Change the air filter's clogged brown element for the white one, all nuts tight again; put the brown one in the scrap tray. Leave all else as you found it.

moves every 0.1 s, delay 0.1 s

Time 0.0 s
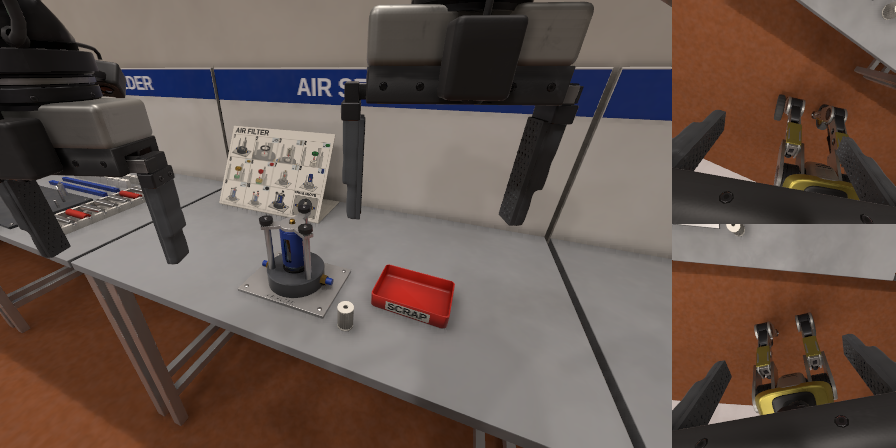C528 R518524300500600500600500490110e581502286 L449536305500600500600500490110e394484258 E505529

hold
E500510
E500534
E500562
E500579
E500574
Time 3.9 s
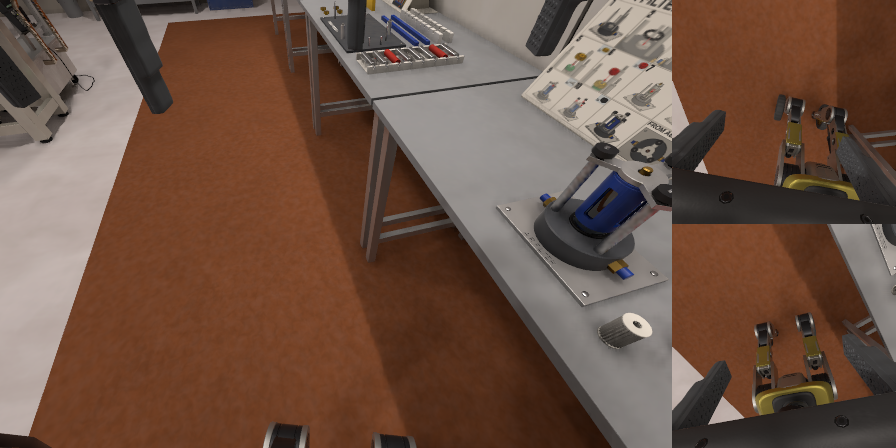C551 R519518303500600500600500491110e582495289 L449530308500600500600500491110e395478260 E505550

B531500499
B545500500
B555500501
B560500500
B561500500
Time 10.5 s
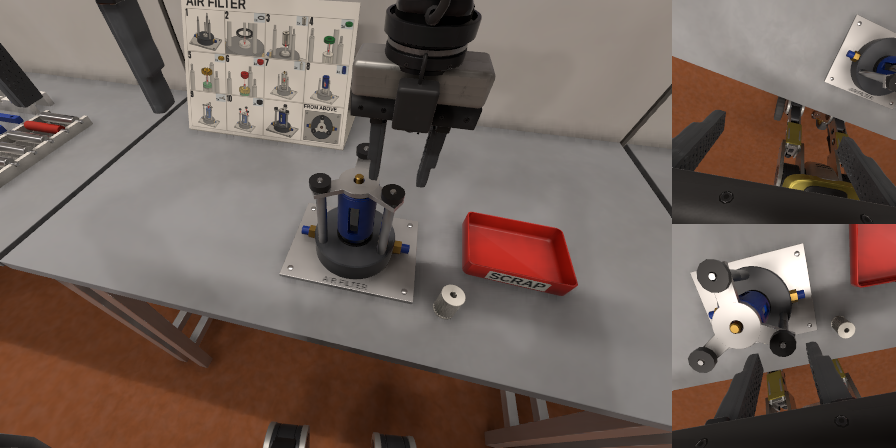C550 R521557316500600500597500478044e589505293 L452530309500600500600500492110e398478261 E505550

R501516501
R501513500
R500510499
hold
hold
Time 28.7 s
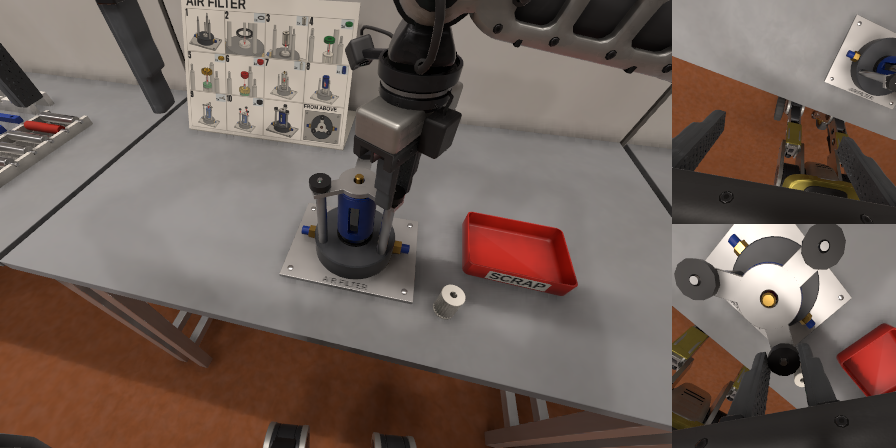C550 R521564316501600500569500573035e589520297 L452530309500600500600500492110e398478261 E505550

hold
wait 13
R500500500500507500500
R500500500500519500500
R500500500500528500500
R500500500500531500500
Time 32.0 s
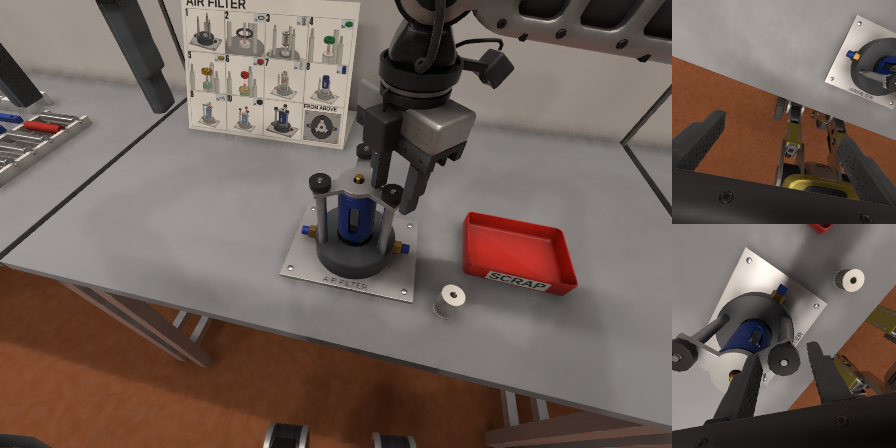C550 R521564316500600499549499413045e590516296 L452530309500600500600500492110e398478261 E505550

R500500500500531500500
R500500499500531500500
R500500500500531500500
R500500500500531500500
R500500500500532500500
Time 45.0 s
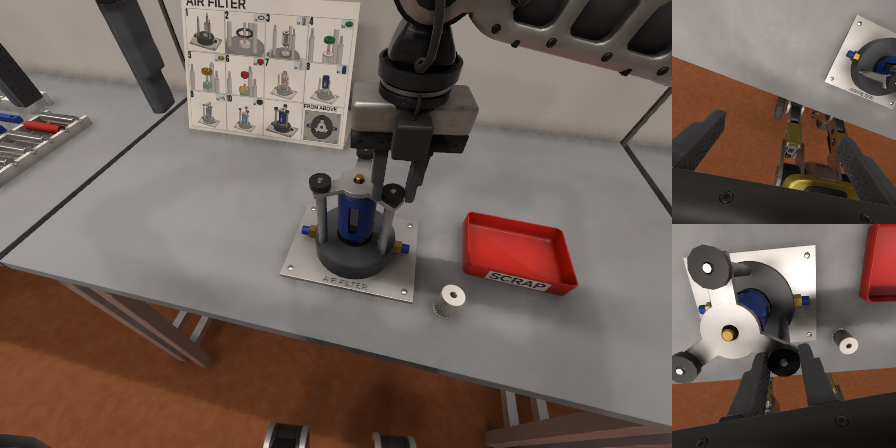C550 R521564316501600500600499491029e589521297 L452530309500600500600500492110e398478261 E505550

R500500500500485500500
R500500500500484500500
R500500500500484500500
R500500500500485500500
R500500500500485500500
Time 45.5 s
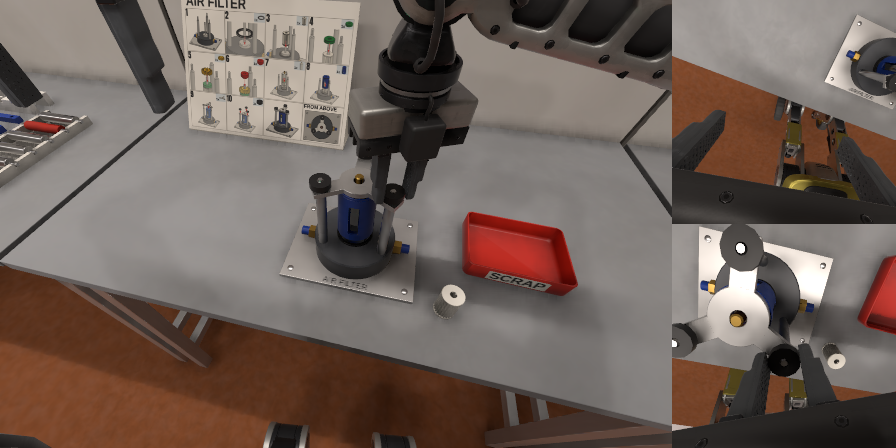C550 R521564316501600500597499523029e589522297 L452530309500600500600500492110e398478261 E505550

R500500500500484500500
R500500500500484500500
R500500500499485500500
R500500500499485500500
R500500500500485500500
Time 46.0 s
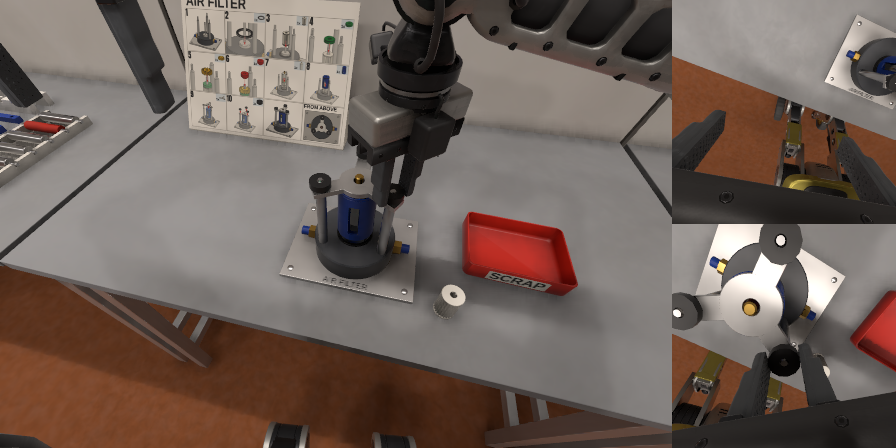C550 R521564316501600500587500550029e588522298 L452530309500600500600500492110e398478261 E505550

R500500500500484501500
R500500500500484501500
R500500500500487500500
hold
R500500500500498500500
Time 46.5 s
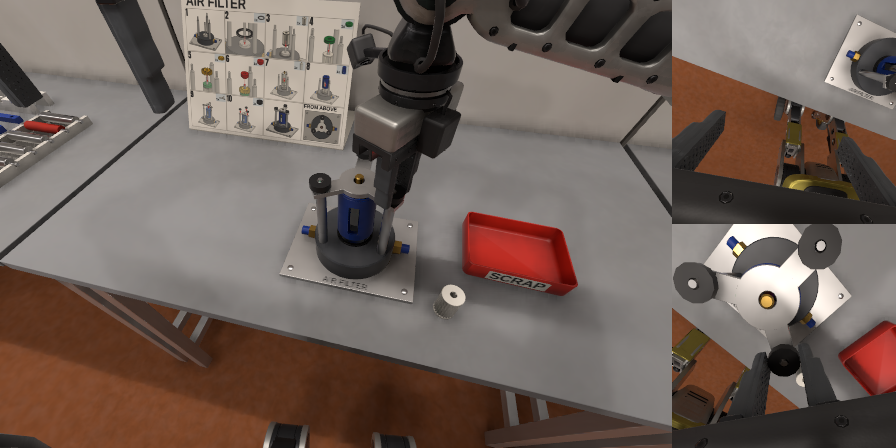C550 R521564316500600500571500571029e588523298 L452530309500600500600500492110e398478261 E505550

hold
hold
R500500500500500500516
hold
hold
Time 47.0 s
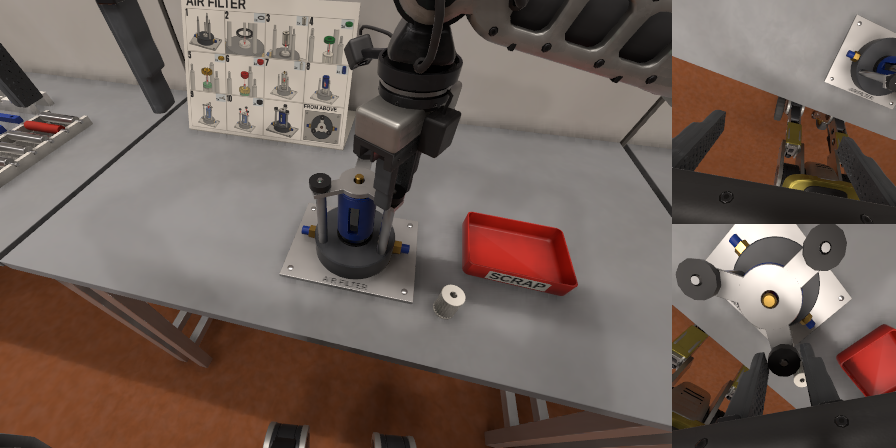C550 R521564316501600500568500573032e588523298 L452530309500600500600500492110e398478261 E505550

hold
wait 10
R500500500500505500500
R500500500500517500500
R500500500500527500500
R500500500500531500500
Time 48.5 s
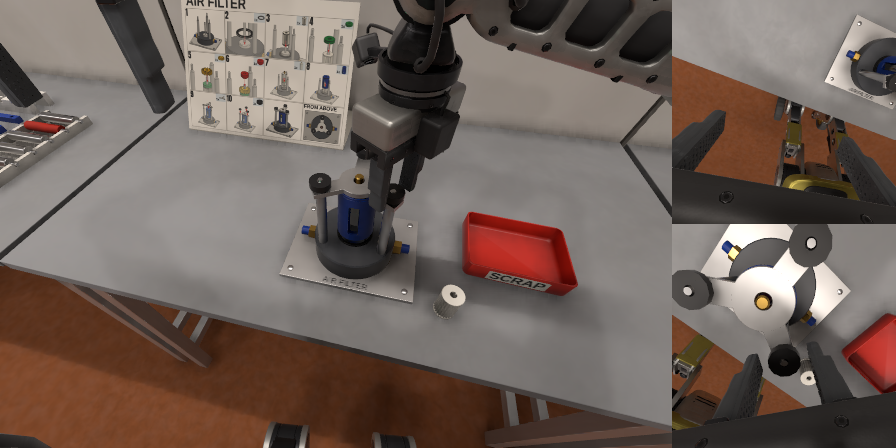C550 R521564316501600500579500561045e588523298 L452530309500600500600500492110e398478261 E505550

R500500500500531500500
R501500500500531500500
R501500499500531500500
R500500499500531499500
R499500500500531499500
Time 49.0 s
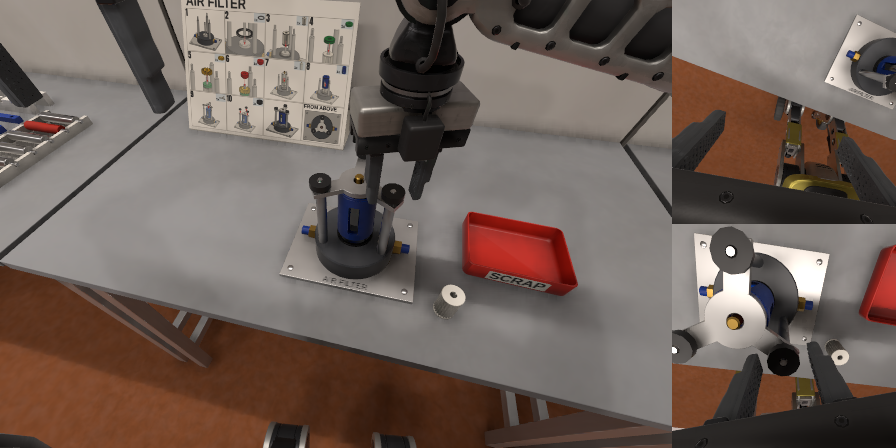C550 R521564316500600499600500508045e589522297 L452530309500600500600500492110e398478261 E505550

R499500500500531500500
R500500500501531500500
R501500500501531500500
R501500500500531500500
R500500500500531500500
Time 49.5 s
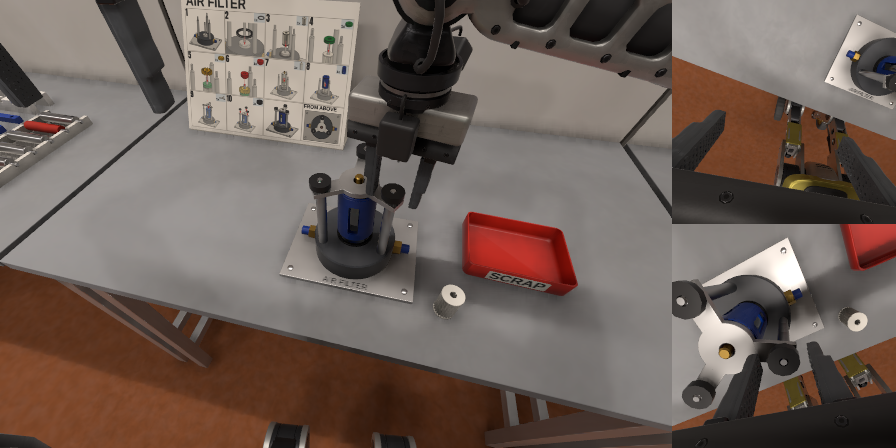C550 R521564316501600500588499452045e589521297 L452530309500600500600500492110e398478261 E505550

R500500500500531500500
R500500500500531500500
R500500500500531500500
R500500500500531500500
R500500501500531500500
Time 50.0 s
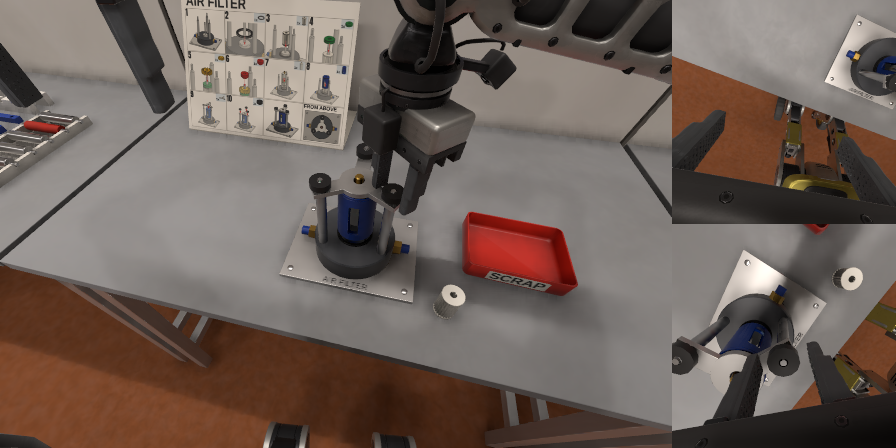C550 R521564316501600499547499412045e589520297 L452530309500600500600500492110e398478261 E505550

R500500501500531500500
R500500500500531500500
R500500500500531499500
R499500500500531499500
R499500500501531500500
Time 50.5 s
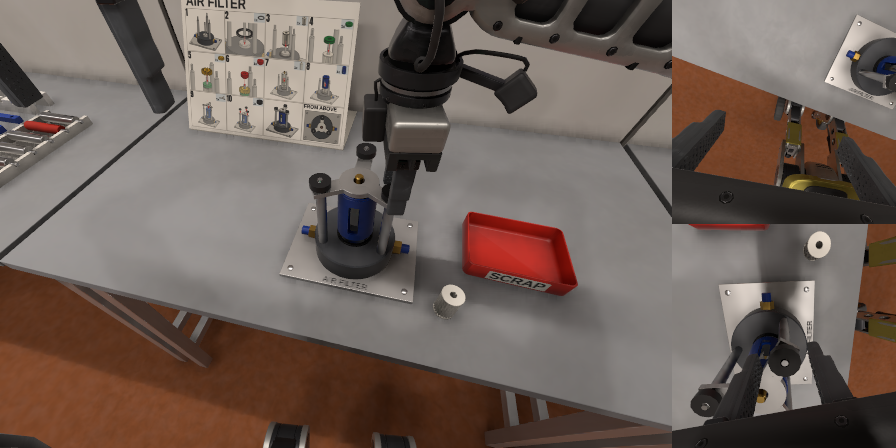C550 R521564316501600499496499400045e589519297 L452530309500600500600500492110e398478261 E505550

R500500500501531500500
R500500500500531500500
R500500500500531500500
R500500499500526500500
R500500499500514500500
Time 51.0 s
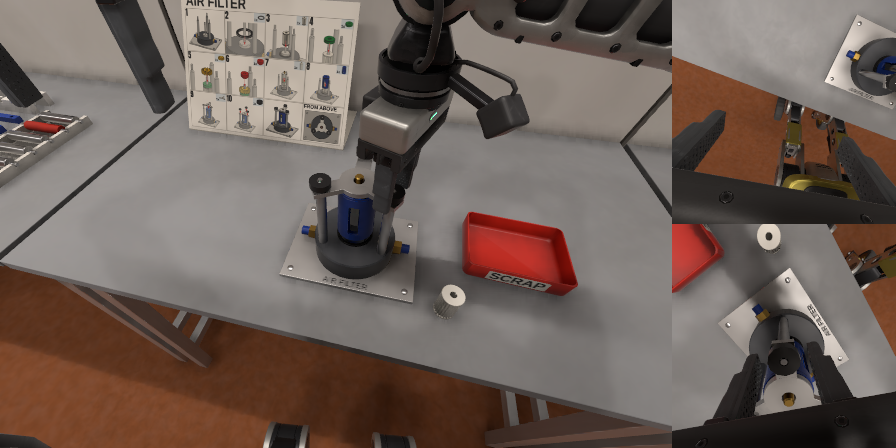C550 R520564316500600499438500422045e589518297 L452530309500600500600500492110e398478261 E505550

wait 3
R500500500500500500500
hold
hold
R500500500500500500496
hold
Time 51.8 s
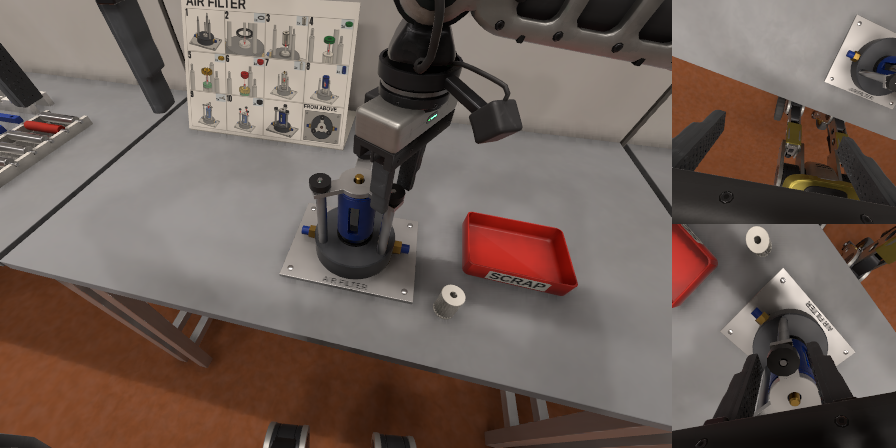C550 R520564316500600499432500427045e589517297 L452530309500600500600500492110e398478261 E505550

R500500500500500500496
hold
R500500500500500500496
hold
R500500500500500500496
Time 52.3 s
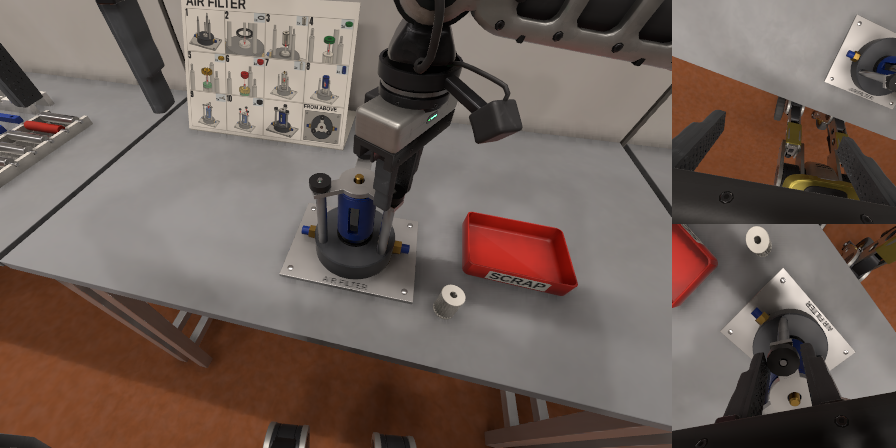C550 R520564316500600499432500427033e589517297 L452530309500600500600500492110e398478261 E505550

hold
R500500500500500500496
hold
R500500500500500500496
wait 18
R500500500500494500500
R500500500500478500500
R500500500500465500500
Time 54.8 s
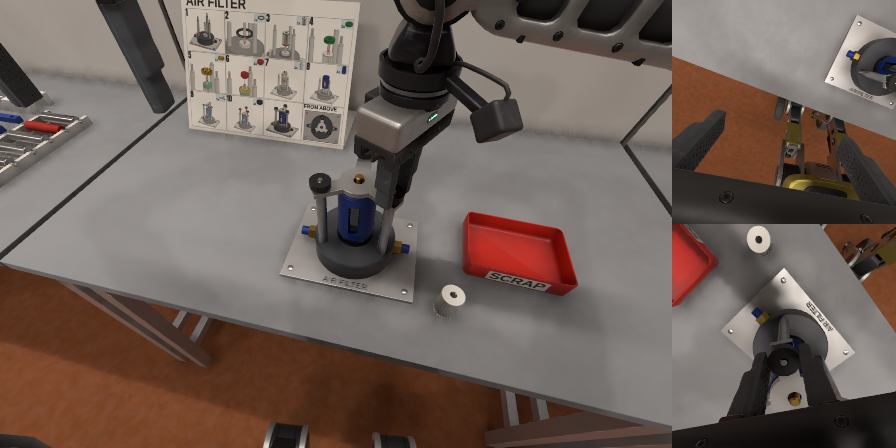C550 R521564316500600499434500425029e589517297 L452530309500600500600500492110e398478261 E505550

R500500500500461500500
R500500500500460500500
R500500500500460500500
R500500500499460500500
R500500500499460500500
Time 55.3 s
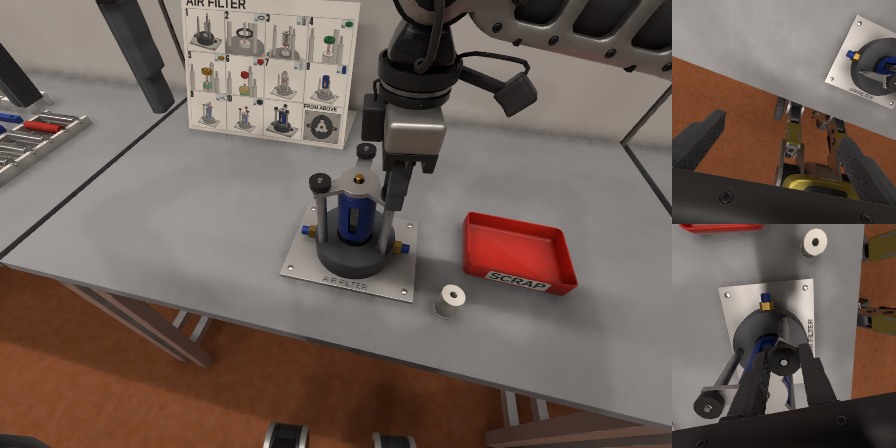C550 R521564316501600500498500400029e589520297 L452530309500600500600500492110e398478261 E505550

R500500500499460500500
R500500500500459501500
R500500500499459501500
R500500500499460500500
R500500500500460500500
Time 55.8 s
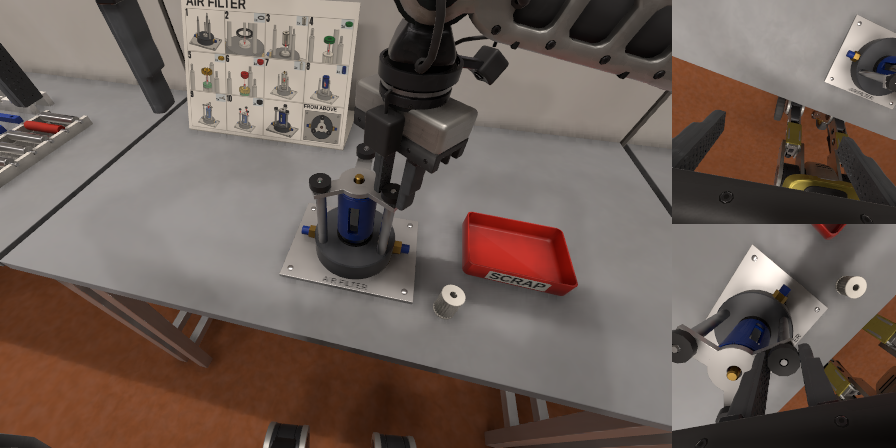C550 R521564316500600499567499426029e589522297 L452530309500600500600500492110e398478261 E505550

R500500500500460500500
R500500500500460500500
R500500500500460500500
R500500500500460500500
R500500500500460500500
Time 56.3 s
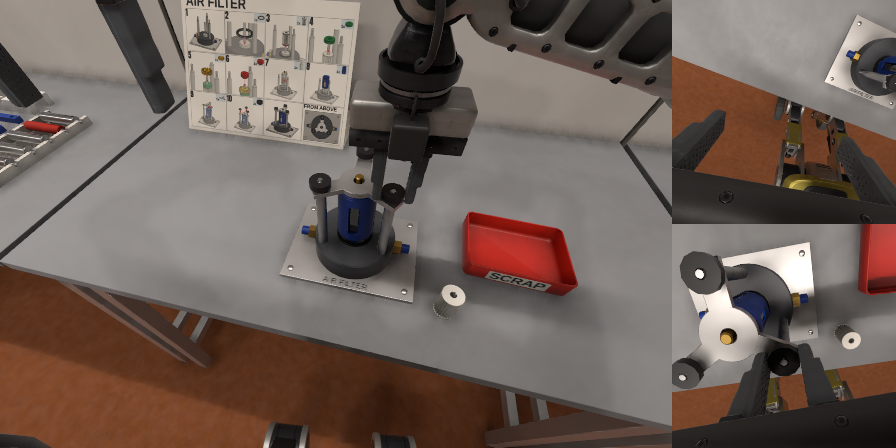C550 R521564316501600500600499491029e588524298 L452530309500600500600500492110e398478261 E505550

R500499500499460500500
R500499500499460500500
R500499500500460500500
R500500500500466501500
R500500500500481501500
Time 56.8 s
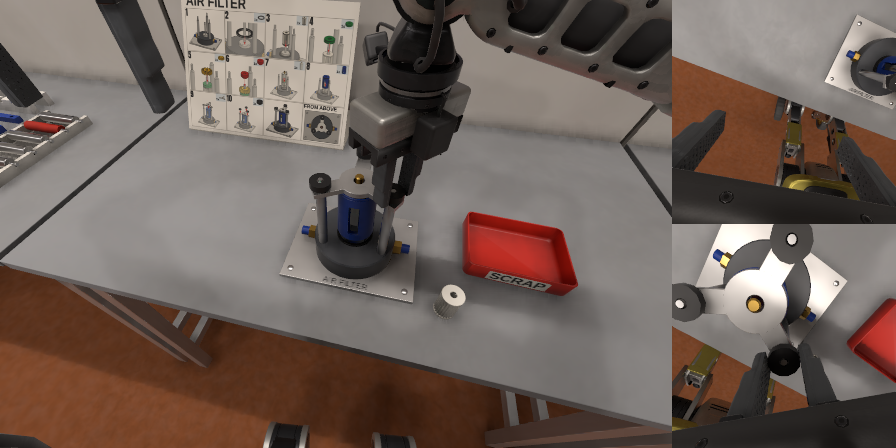C550 R521564316501600500579499561029e588525298 L452530309500600500600500492110e398478261 E505550

R500500500500494500500
hold
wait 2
R500499500
Re502494499
R500500500e500500500
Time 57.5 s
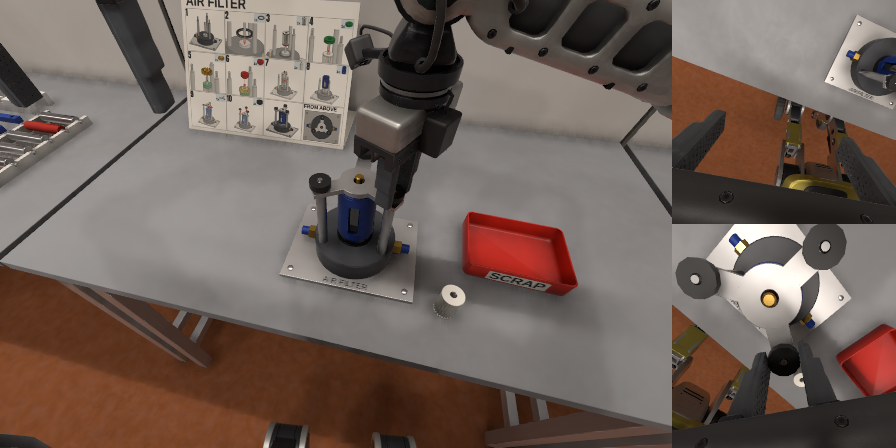C550 R521564316501600500568500573029e588526298 L452530309500600500600500492110e398478261 E505550

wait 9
R500500499
hold
hold
hold
R500500500
hold
hold
R500500500500500500516
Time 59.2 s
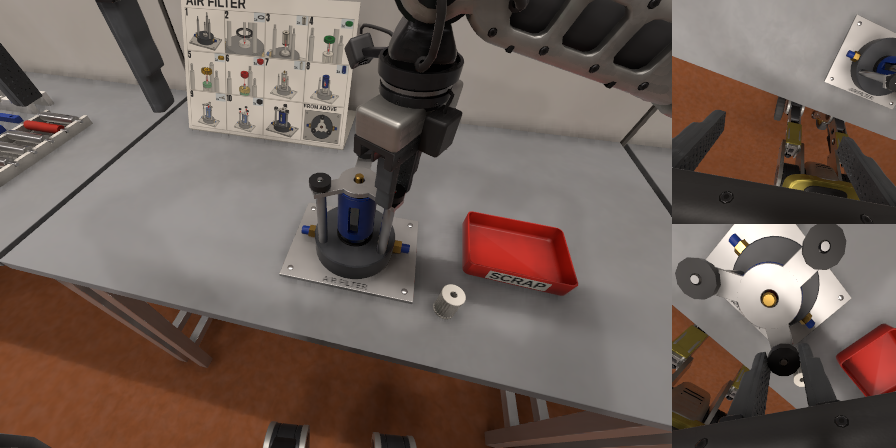C550 R521563316501600500568500573029e588525298 L452530309500600500600500492110e398477261 E505550

hold
hold
hold
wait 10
R500500500500503500500
R500500500500514500500
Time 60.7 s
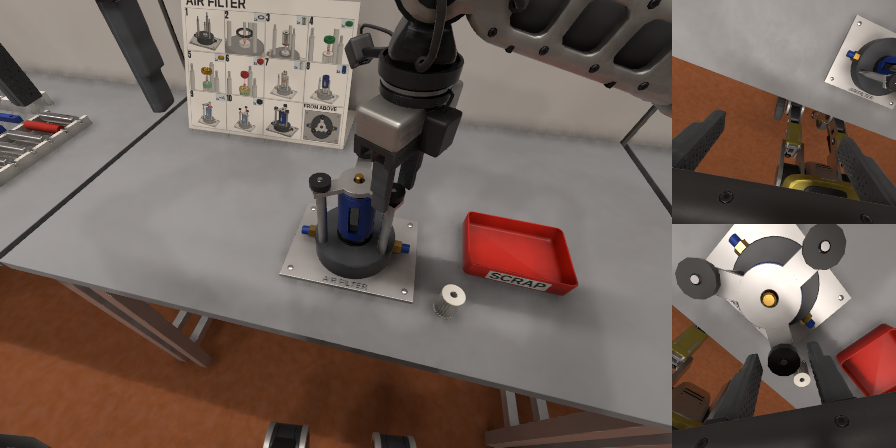C550 R521563316501600500568500573045e588525298 L452530309500600500600500492110e398477261 E505550

R500500500500525500500
R500500500500530500500
R500500500500531500500
R500500500500531500500
R500500500500532500500
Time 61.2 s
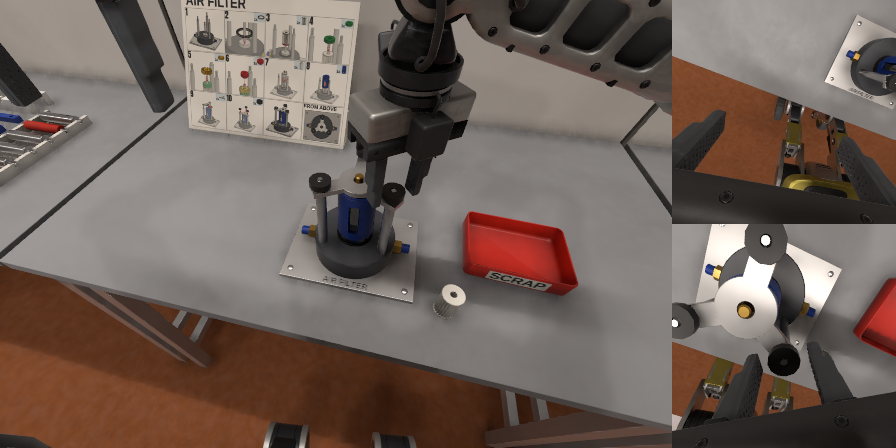C550 R521563316501600500592499538045e588525298 L452530309500600500600500492110e398477261 E505550

R500500500500532500500
R500500500500531500500
R500500500500531499500
R500500500500531499500
R500500500501531500500
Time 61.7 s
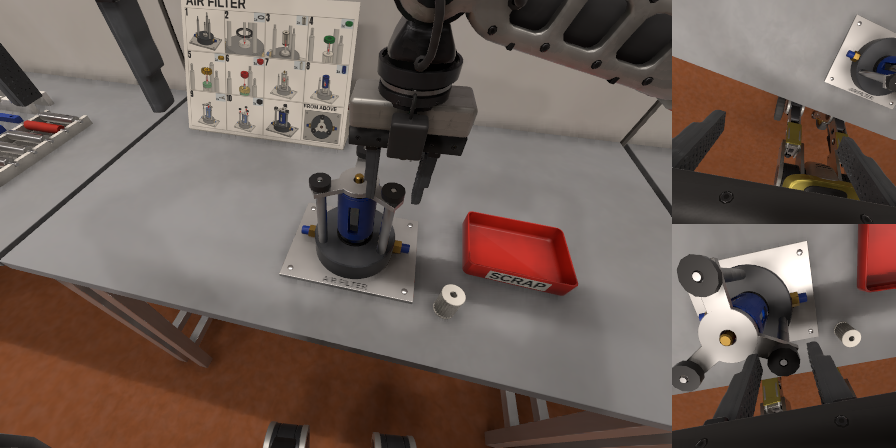C550 R521563316501600499597499475045e588524298 L452530309500600500600500492110e398477261 E505550

R500500500501531500500
R500500500500531500500
R500500501500531500500
R500500501500531500500
R500500500500531500500
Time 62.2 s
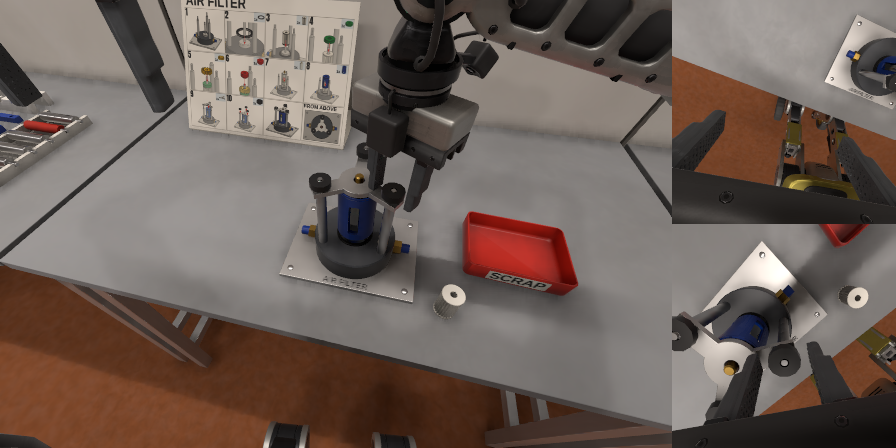C550 R521563316501600499567499426045e588523298 L452530309500600500600500492110e398477261 E505550

R500500499500531500500
R500500499500531500500
R500500500500531500500
R500500500500531500500
R500500500500531500500
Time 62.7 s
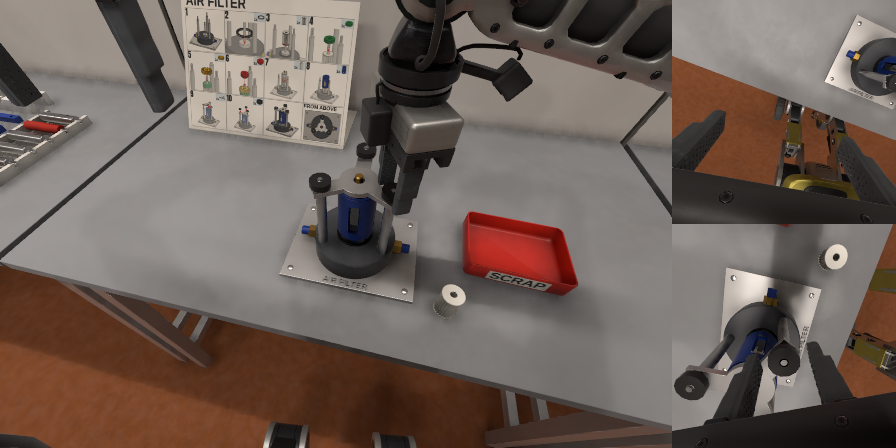C550 R521563316500600499516499401045e589522297 L452530309500600500600500492110e398477261 E505550

R499500500500531499500
R499500500500531499500
R500500500501531500500
R501500500501531500500
R500500500500531500500
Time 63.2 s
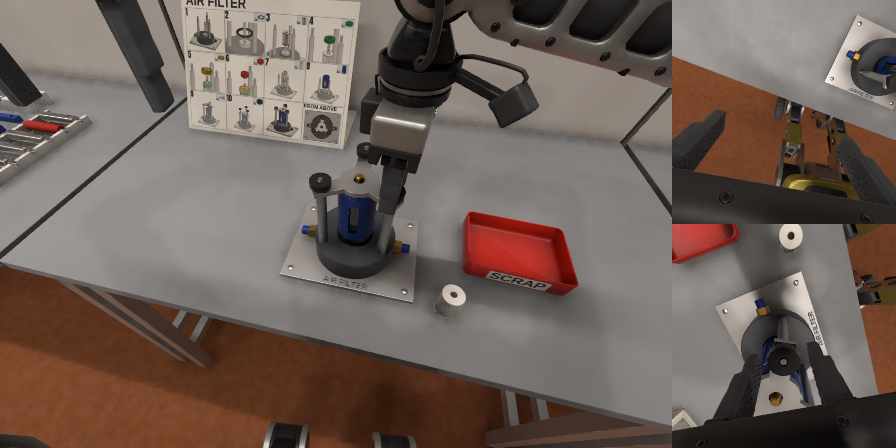C550 R521563316500600499459500409045e589521297 L452530309500600500600500492110e398477261 E505550

R500500500500528500500
R500500500500517500500
hold
hold
hold
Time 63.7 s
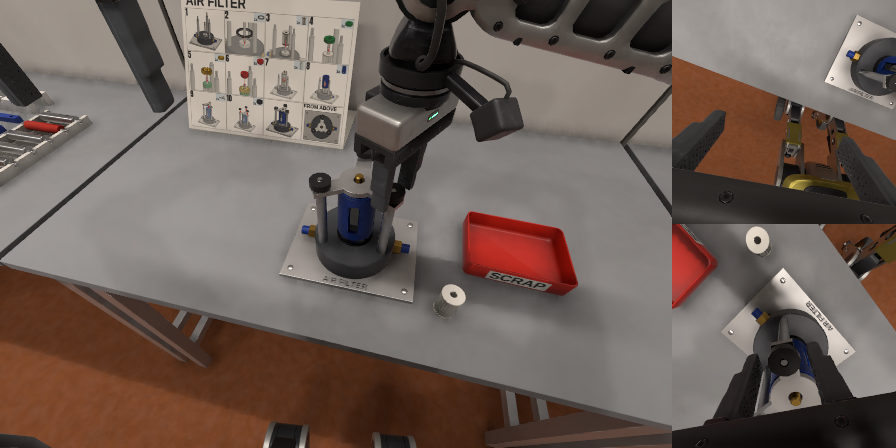C550 R521563316500600499432499427045e589520297 L452530309500600500600500492110e398477261 E505550

R500500499
hold
hold
R500500500500500500496
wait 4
R500500500500500500496
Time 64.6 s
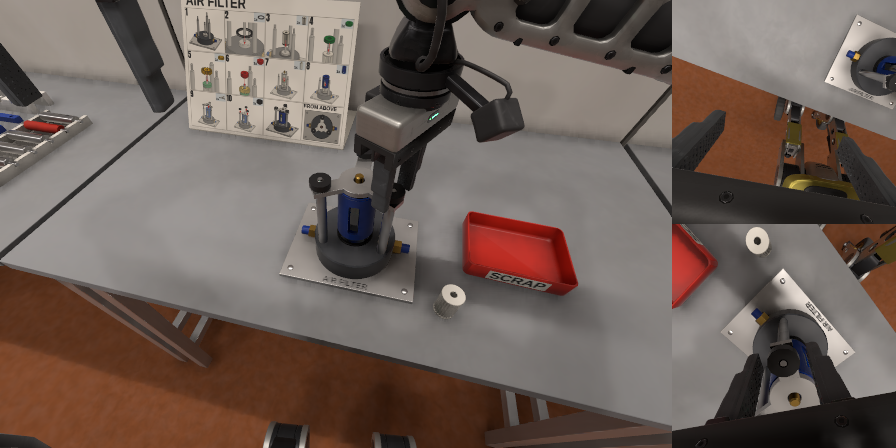C550 R521563316500600499432499427041e589520297 L452530309500600500600500492110e398477261 E505550

hold
R500500500500500500496
hold
R500500500500500500496
hold
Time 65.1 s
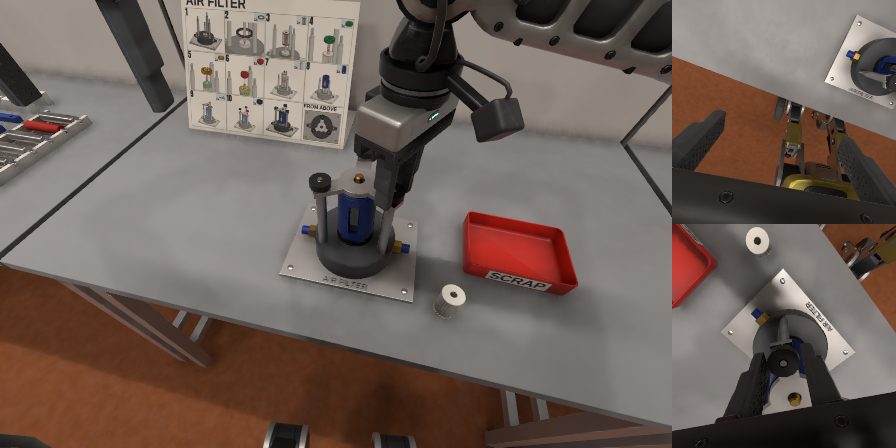C550 R521563316500600499432499427033e589520297 L452530309500600500600500492110e398477261 E505550

R500500500500500500496
hold
R500500500500500500496
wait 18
R500500500500496500500
R500500500500482500500
R500500500500467500500
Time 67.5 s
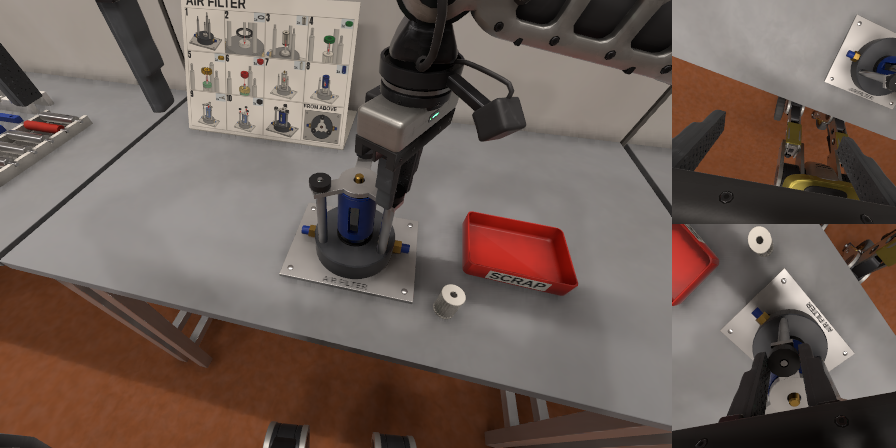C550 R521563316500600499436500423029e589520297 L452530309500600500600500492110e398477261 E505550

R500500500500461500500
R500500500500460500500
R500500500499460500500
R500500500499460500500
R500500500499460500500
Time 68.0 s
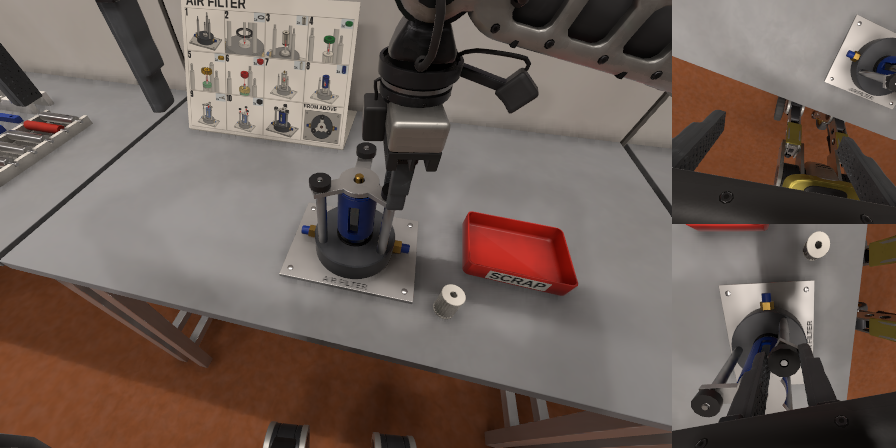C550 R521563316501600499503499400029e589522297 L452530309500600500600500492110e398477261 E505550

R500500500499459501500
R500500500499459501500
R500500500500460500500
R500500500500460500500
R499500500500460500500
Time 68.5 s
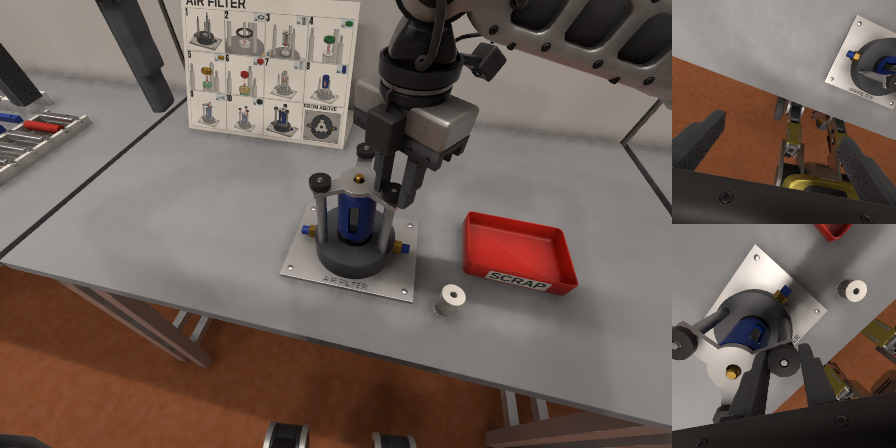C550 R521563316501600500570499429029e588524298 L452530309500600500600500492110e398477261 E505550

R499500500500460500500
R499500500499460500500
R500500500499460500500
R500500500500460500500
R500500500500460500500
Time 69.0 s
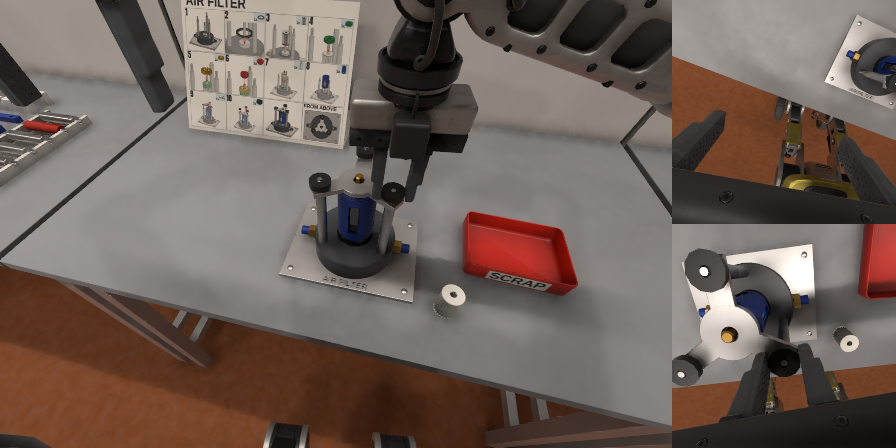C550 R521563316501600500599499488029e588525298 L452530309500600500600500492110e398477261 E505550

R500500500499460500500
R500500500499460500500
R500500500500459501500
R500500500500463501500
R500500500500478500500
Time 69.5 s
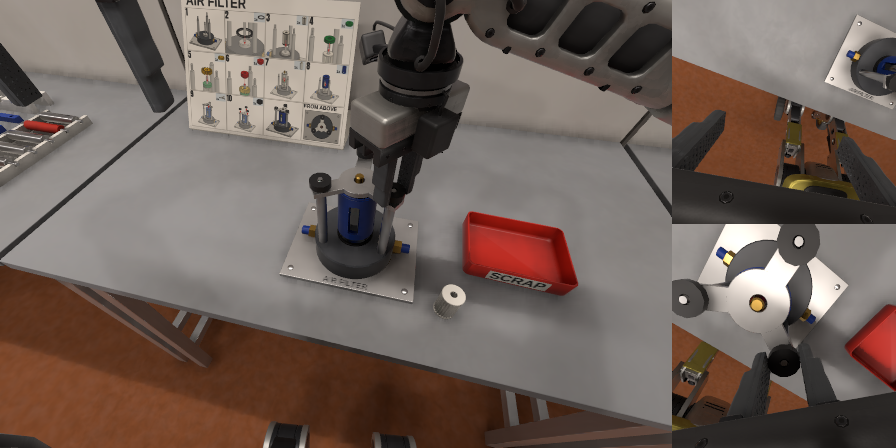C550 R521563316501600500577499564029e588527298 L452530309500600500600500492110e398477261 E505550

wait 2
R500500500500500500500
hold
R500499500
Re502494499
hold
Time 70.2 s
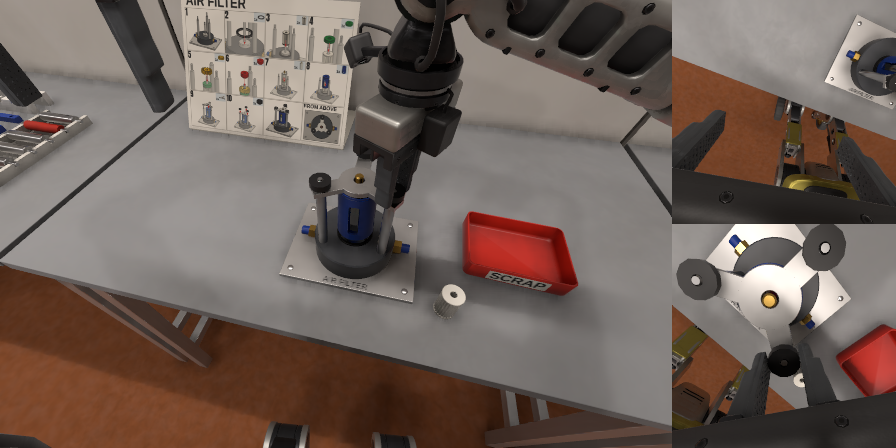C550 R521563316501600500568499573029e588527298 L452530309500600500600500492110e398477261 E505550

R500500500e498504501
hold
hold
hold
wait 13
R500500500500500500516
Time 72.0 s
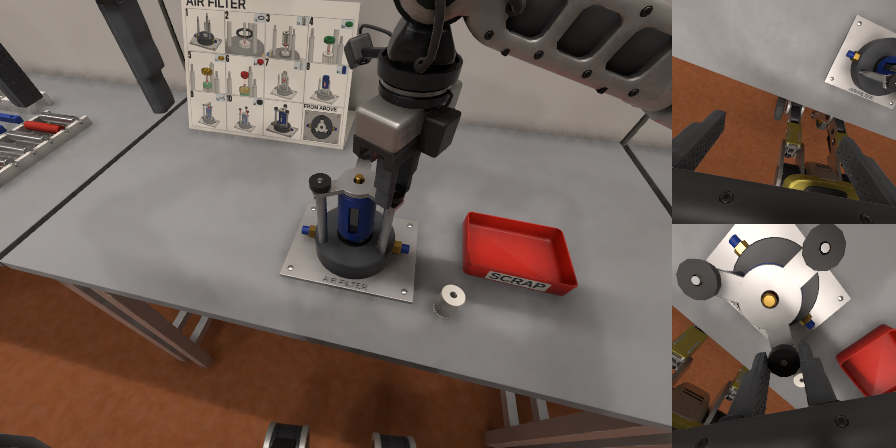C550 R521563316501600500568499573029e587527298 L452530309500600500600500492110e398478261 E505550

hold
hold
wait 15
Re500496500
hold
Re501493499
